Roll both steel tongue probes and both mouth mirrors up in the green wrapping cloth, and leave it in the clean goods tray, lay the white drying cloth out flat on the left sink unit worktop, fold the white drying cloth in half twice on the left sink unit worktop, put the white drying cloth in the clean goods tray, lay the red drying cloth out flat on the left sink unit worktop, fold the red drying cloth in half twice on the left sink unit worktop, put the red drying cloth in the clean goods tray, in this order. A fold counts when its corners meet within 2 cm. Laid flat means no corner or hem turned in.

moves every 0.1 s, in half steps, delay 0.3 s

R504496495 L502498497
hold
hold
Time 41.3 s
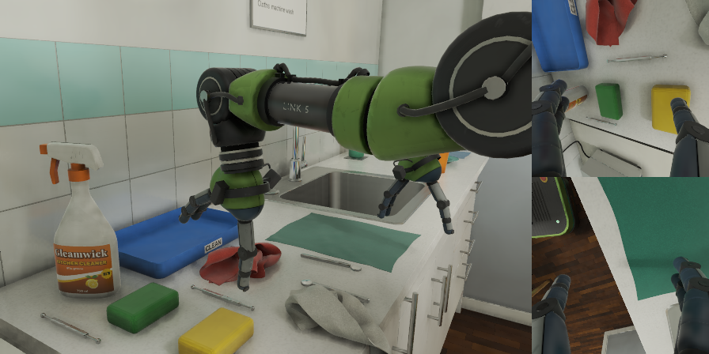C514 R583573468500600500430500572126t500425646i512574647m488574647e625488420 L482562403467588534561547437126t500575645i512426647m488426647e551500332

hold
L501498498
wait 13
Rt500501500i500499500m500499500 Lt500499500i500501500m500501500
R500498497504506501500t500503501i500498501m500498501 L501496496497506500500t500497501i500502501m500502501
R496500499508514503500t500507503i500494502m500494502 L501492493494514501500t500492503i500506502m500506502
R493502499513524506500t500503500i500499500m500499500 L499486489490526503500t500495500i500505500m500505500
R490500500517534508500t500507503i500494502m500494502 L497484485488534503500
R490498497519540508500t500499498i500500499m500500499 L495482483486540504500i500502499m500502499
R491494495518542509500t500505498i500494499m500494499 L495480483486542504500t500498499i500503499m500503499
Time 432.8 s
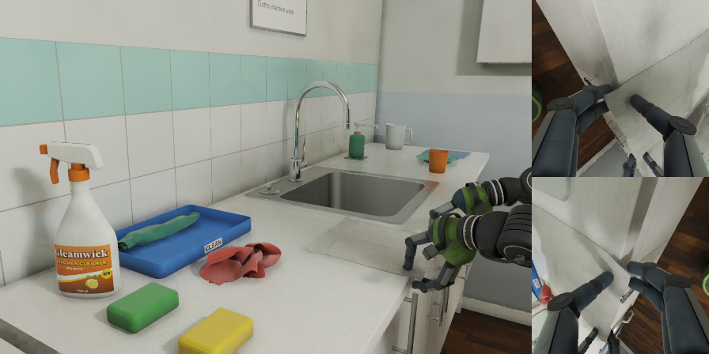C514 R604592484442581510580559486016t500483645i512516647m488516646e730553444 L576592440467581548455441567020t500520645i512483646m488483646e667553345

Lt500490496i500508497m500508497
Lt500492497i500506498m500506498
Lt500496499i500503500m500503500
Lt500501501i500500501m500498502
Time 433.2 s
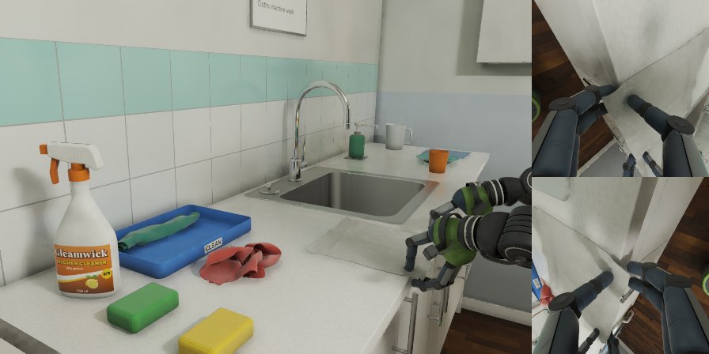C514 R604592484442581510580559486017t500483646i512516647m488516646e730553444 L576592440467581549455441567010t500515644i512488645m488488645e667553345

Rt500500499 Lt500501501
hold
Lt500501501
Lt500501501
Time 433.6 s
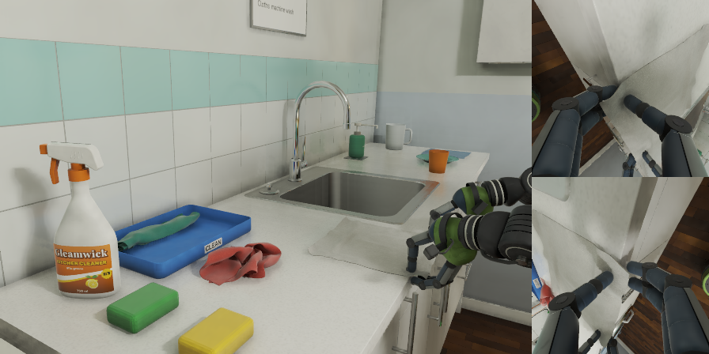C514 R604592484442581510580559486017t500482646i512516647m488516646e730553444 L576592440467581549455441567007t500513643i512489645m488489645e667553344

Lt500502501i500499500m500499500
hold
Lt500501501i500499501
Li500499501m500499501
R500498500500500497500t500502500i500498500m500498500 L502500501498500499500t500499500
R498494499499500489500t500503499i500497499m500497499 L503494502494500495500t500497499i500502499m500502499
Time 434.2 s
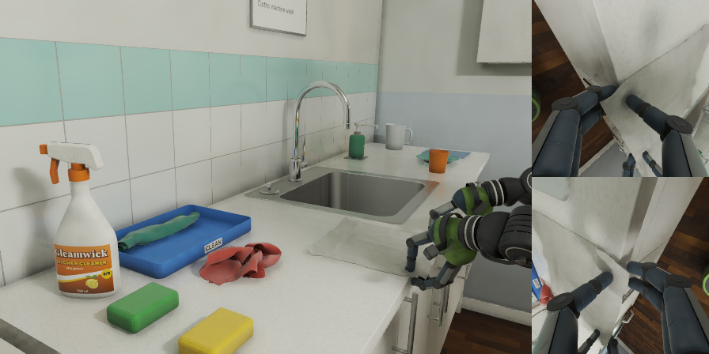C514 R604592484442581510580559486017t500482645i512516647m488516646e730553444 L576592440467581549455441567011t500516645i512487646m488488646e667553344

R498490499496500476500t500502500i500497500m500497500 L503488502487500490500t500495499i500504499m500504499
R496484499494500465500t500501500i500499500m500499500 L503482502481500485500t500491497i500507497m500507497
R494480501494500459500t500507497i500494498m500494498 L502480501477500484500t500491497i500507498m500506498
R494478501495502473500t500517493i500487495m500487495 L502478501t500492497i500507498m500507498
R496480502499502492500t500522489i500482492m500482492 L502478501t500494498
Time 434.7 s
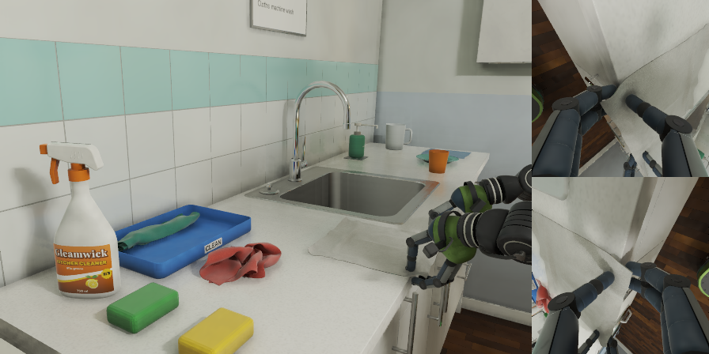C514 R604591484448585509584552485013t500484645i512514646m488514646e727554446 L576591440469584545453445570006t500513644i512489646m488490645e665553346

R500486500t500498503i500499502m500499502 Lt500499500i500502500m500501500
Rt500493504i500504503m500505503 Li500502500m500502500
Rt500502500i500497499m500498500 Lt500497499i500503499m500503499
Rt500515492i500487494m500488494 Lt500496499i500504499m500504499
